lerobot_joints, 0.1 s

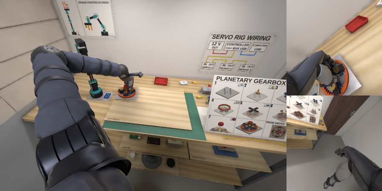R joints 38 123 -29 124 107 -51 18, 388 -434 268, 0 0 -100, 100 0 0, 96, tips 15 -12 123, 21 106 124, 4 106 125, -13 107 122, -28 104 102. L joints 2 103 -30 94 65 -39 66, 445 645 55, 0 0 -100, -72 -69 0, 21, tips 15 -22 124, 15 -71 126, 6 -43 74, -10 -40 67, -21 -39 59. Torso joints 586. Base. Head 52 40. Camera 103 67 547, 47 60 -64, 79 -62 0
{"right_j1.pos": 38.3, "right_j2.pos": 122.5, "right_j3.pos": -29.2, "right_j4.pos": 123.5, "right_j5.pos": 107.2, "right_j6.pos": -51.4, "right_j7.pos": 18.4, "right_grip.pos": 100, "right_thumb_x.pos": 14.9, "right_thumb_y.pos": -12.0, "right_thumb_z.pos": 123.1, "right_index_x.pos": 21.1, "right_index_y.pos": 105.6, "right_index_z.pos": 124.2, "right_middle_x.pos": 3.9, "right_middle_y.pos": 106.2, "right_middle_z.pos": 125.3, "right_ring_x.pos": -12.5, "right_ring_y.pos": 106.7, "right_ring_z.pos": 121.6, "right_little_x.pos": -28.2, "right_little_y.pos": 104.4, "right_little_z.pos": 102.2, "left_j1.pos": 2.4, "left_j2.pos": 102.9, "left_j3.pos": -30.4, "left_j4.pos": 93.5, "left_j5.pos": 64.6, "left_j6.pos": -38.6, "left_j7.pos": 65.7, "left_grip.pos": 21, "left_thumb_x.pos": 15.2, "left_thumb_y.pos": -21.8, "left_thumb_z.pos": 124.1, "left_index_x.pos": 15.2, "left_index_y.pos": -71.5, "left_index_z.pos": 125.6, "left_middle_x.pos": 5.8, "left_middle_y.pos": -43.1, "left_middle_z.pos": 74.2, "left_ring_x.pos": -9.7, "left_ring_y.pos": -40.3, "left_ring_z.pos": 67.5, "left_little_x.pos": -21.4, "left_little_y.pos": -39.0, "left_little_z.pos": 59.3, "t1.pos": 585.8, "forward.pos": 0.0, "left.pos": 0.0, "turn_left.pos": 0.0, "pan.pos": 51.9, "tilt.pos": 39.9}

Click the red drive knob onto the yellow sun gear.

{"right_j1.pos": 38.2, "right_j2.pos": 122.5, "right_j3.pos": -28.9, "right_j4.pos": 123.4, "right_j5.pos": 107.4, "right_j6.pos": -51.7, "right_j7.pos": 18.4, "right_grip.pos": 100, "right_thumb_x.pos": 14.9, "right_thumb_y.pos": -11.9, "right_thumb_z.pos": 123.1, "right_index_x.pos": 21.1, "right_index_y.pos": 105.6, "right_index_z.pos": 124.2, "right_middle_x.pos": 3.9, "right_middle_y.pos": 106.2, "right_middle_z.pos": 125.3, "right_ring_x.pos": -12.6, "right_ring_y.pos": 106.7, "right_ring_z.pos": 121.6, "right_little_x.pos": -28.2, "right_little_y.pos": 104.3, "right_little_z.pos": 102.2, "left_j1.pos": 0.1, "left_j2.pos": 99.0, "left_j3.pos": -23.0, "left_j4.pos": 94.4, "left_j5.pos": 58.6, "left_j6.pos": -51.5, "left_j7.pos": 77.3, "left_grip.pos": 0, "left_thumb_x.pos": 16.7, "left_thumb_y.pos": -42.3, "left_thumb_z.pos": 118.6, "left_index_x.pos": 18.2, "left_index_y.pos": -50.5, "left_index_z.pos": 119.0, "left_middle_x.pos": 6.3, "left_middle_y.pos": -43.1, "left_middle_z.pos": 71.7, "left_ring_x.pos": -9.7, "left_ring_y.pos": -40.3, "left_ring_z.pos": 65.5, "left_little_x.pos": -20.9, "left_little_y.pos": -39.0, "left_little_z.pos": 56.8, "t1.pos": 584.5, "forward.pos": 0.0, "left.pos": 0.0, "turn_left.pos": 0.0, "pan.pos": 51.8, "tilt.pos": 39.9}
